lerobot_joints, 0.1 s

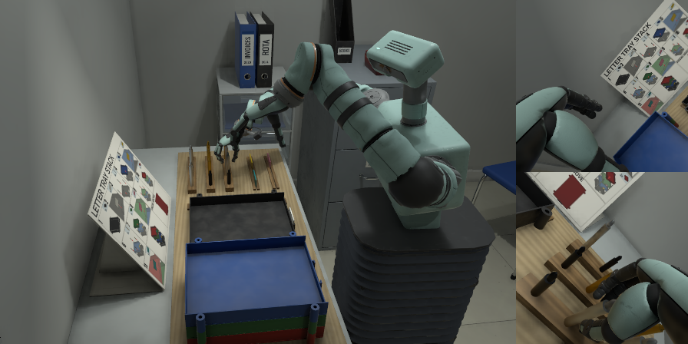R joints 75 79 -72 107 77 -61 71, 565 -289 92, 0 0 -100, 100 7 0, 27, tips 13 20 105, 18 59 105, 4 59 105. L joints 123 80 -67 96 133 -115 84, 498 252 447, 0 0 -100, -100 0 0, 81, tips 13 10 103, 18 -89 104, 3 -90 105. Torso joints 211. Base. Camera 564 1072 888, -7 -85 -53, -100 6 3
{"right_j1.pos": 75.0, "right_j2.pos": 79.0, "right_j3.pos": -71.6, "right_j4.pos": 107.3, "right_j5.pos": 76.8, "right_j6.pos": -61.4, "right_j7.pos": 70.9, "right_grip.pos": 33, "right_thumb_x.pos": 12.7, "right_thumb_y.pos": 20.1, "right_thumb_z.pos": 104.5, "right_index_x.pos": 17.8, "right_index_y.pos": 59.4, "right_index_z.pos": 105.1, "right_middle_x.pos": 4.0, "right_middle_y.pos": 59.4, "right_middle_z.pos": 104.7, "left_j1.pos": 123.2, "left_j2.pos": 80.2, "left_j3.pos": -67.3, "left_j4.pos": 96.4, "left_j5.pos": 132.5, "left_j6.pos": -114.9, "left_j7.pos": 83.6, "left_grip.pos": 100, "left_thumb_x.pos": 12.7, "left_thumb_y.pos": 10.3, "left_thumb_z.pos": 103.3, "left_index_x.pos": 17.8, "left_index_y.pos": -89.0, "left_index_z.pos": 104.3, "left_middle_x.pos": 3.4, "left_middle_y.pos": -89.5, "left_middle_z.pos": 105.2, "t1.pos": 211.0, "forward.pos": 0.0, "left.pos": 0.0, "turn_left.pos": 0.0}

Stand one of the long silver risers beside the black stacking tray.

{"right_j1.pos": 74.7, "right_j2.pos": 78.7, "right_j3.pos": -71.6, "right_j4.pos": 107.2, "right_j5.pos": 76.3, "right_j6.pos": -61.2, "right_j7.pos": 71.1, "right_grip.pos": 24, "right_thumb_x.pos": 12.6, "right_thumb_y.pos": 23.5, "right_thumb_z.pos": 104.6, "right_index_x.pos": 17.8, "right_index_y.pos": 55.4, "right_index_z.pos": 105.1, "right_middle_x.pos": 3.0, "right_middle_y.pos": 55.4, "right_middle_z.pos": 104.7, "left_j1.pos": 123.2, "left_j2.pos": 80.2, "left_j3.pos": -67.3, "left_j4.pos": 96.4, "left_j5.pos": 132.5, "left_j6.pos": -114.9, "left_j7.pos": 83.6, "left_grip.pos": 100, "left_thumb_x.pos": 12.7, "left_thumb_y.pos": 10.3, "left_thumb_z.pos": 103.3, "left_index_x.pos": 17.8, "left_index_y.pos": -89.0, "left_index_z.pos": 104.3, "left_middle_x.pos": 3.4, "left_middle_y.pos": -89.5, "left_middle_z.pos": 105.2, "t1.pos": 211.0, "forward.pos": 0.0, "left.pos": 0.2, "turn_left.pos": 0.0}
